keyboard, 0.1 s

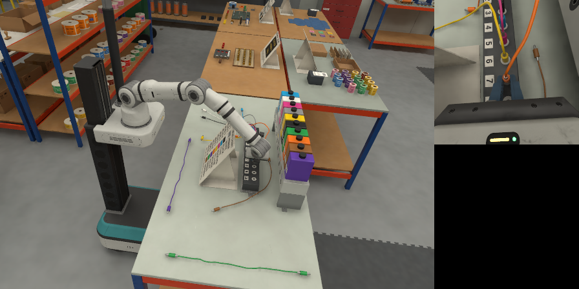R 264 992 1147, 6 82 57, 99 0 -10, 13. Base. Camera 1066, 4 62 78, 100 -7 0

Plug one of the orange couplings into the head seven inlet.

> z14
